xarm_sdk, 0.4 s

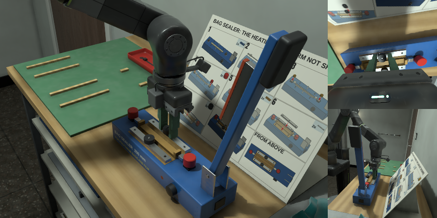R 269 559 80, 0 0 -100, 100 2 0, 31. Base. Camera 816 198 571, -70 45 -55, 53 85 1
arm.set_servo_cartesian([268.8, 559.4, 80.1, -179.9, -0.1, 91.2])
arm.set_gripper_position(241)
base.move(0.0, 0.0, 0.0)

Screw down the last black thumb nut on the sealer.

arm.set_servo_cartesian([268.0, 559.5, 80.6, -179.9, 0.1, 111.7])
base.move(0.0, 0.1, 0.0)
